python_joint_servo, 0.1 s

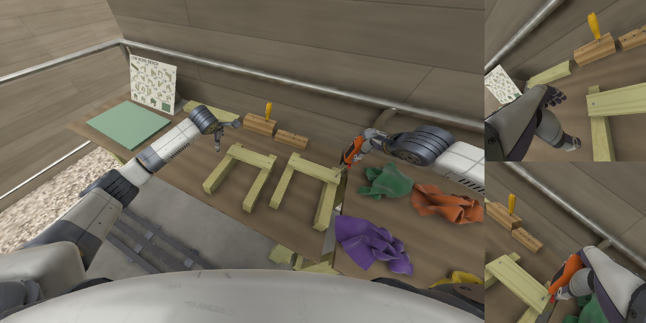R joints 26 86 -35 120 46 -51 66, 515 -405 246, 18 9 -98, 95 -29 15, 39, tips 10 14 128, 20 69 129, 3 67 124, -10 42 58, -22 41 53. L joints 52 24 -54 88 27 -78 46, 647 104 168, 0 0 -100, -100 4 0, 83, tips 15 2 124, 21 -96 125, 4 -96 125, -12 -96 122, -27 -95 107. Torso joints 741. Base. Head 0 52. Camera 122 2 686, 62 0 -79, 0 -100 0
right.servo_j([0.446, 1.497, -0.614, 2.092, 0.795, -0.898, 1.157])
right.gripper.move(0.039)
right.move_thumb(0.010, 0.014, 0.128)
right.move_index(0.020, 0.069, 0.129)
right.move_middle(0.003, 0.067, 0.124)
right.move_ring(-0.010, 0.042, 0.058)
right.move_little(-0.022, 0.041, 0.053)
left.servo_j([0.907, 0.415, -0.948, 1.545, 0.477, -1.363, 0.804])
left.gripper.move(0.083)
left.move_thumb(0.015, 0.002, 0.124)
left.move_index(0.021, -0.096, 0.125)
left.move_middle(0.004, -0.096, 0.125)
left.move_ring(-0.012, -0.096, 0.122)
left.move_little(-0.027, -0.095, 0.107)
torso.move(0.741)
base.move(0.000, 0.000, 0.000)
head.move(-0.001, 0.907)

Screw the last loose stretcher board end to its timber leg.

right.servo_j([0.431, 1.477, -0.630, 2.073, 0.768, -0.892, 1.173])
right.gripper.move(0.024)
right.move_thumb(0.012, 0.036, 0.127)
right.move_index(0.020, 0.062, 0.128)
right.move_middle(0.004, 0.053, 0.118)
left.servo_j([0.912, 0.407, -0.950, 1.531, 0.477, -1.362, 0.801])
left.gripper.move(0.084)
left.move_index(0.022, -0.096, 0.125)
left.move_little(-0.028, -0.098, 0.105)
head.move(-0.003, 0.907)
